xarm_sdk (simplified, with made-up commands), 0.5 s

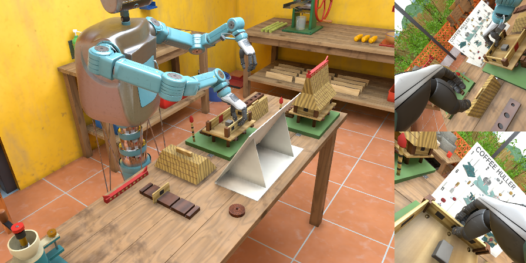R 566 -21 877, 3 1 -100, 92 -38 3, 5, tips 15 36 125, 24 56 126, 7 56 125. L 547 294 1017, 0 0 -100, -79 61 0, 27, tips 16 -26 124, 24 -68 126, 6 -68 125. Base. Camera 820 -1407 1641, -27 82 -50, 96 28 -5
right.set_servo_cartesian([565.6, -20.6, 877.2, 178.4, -1.2, 67.5])
right.set_gripper_position(46)
right.move_thumb(14.7, 35.9, 124.6)
right.move_index(24.1, 55.9, 125.8)
right.move_middle(6.9, 56.4, 125.1)
left.set_servo_cartesian([547.5, 294.2, 1017.4, 179.9, 0.2, -127.9])
left.set_gripper_position(243)
left.move_thumb(15.6, -25.5, 124.0)
left.move_index(23.6, -67.9, 125.6)
left.move_middle(6.1, -67.9, 125.1)
base.move(0.0, 0.0, 0.0)

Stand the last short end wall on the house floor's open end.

right.set_servo_cartesian([552.7, -47.9, 915.4, 178.4, -1.3, 67.6])
right.set_gripper_position(156)
right.move_thumb(14.7, 29.8, 124.6)
right.move_index(24.1, 63.4, 125.9)
right.move_middle(6.9, 62.9, 125.1)
left.set_servo_cartesian([547.4, 294.2, 1017.7, 179.9, 0.2, -127.9])
left.move_thumb(15.8, -26.1, 123.9)
left.move_index(23.6, -68.0, 125.6)
left.move_middle(6.0, -67.5, 125.0)
